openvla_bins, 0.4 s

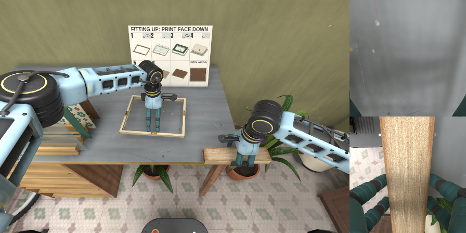R 225 138 547, 0 62 79, 0 -79 62, 48, tips 18 -31 131, 19 32 131, -19 32 131, -19 -31 131. L -82 -8 674, 0 62 78, -7 78 -62, 112, tips 18 91 116, 19 -88 117, -19 -89 117, -19 91 116. Base. Head 0 51. Camera 1430, 0 -62 -78

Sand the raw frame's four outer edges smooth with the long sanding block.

129 128 129 129 128 128 75 128 128 128 128 128 128 128 128 128 128 128 128 128 128 128 129 128 128 255 128 128 127 128 128 128 128 128 128 128 129 125 93 126 128 128 128
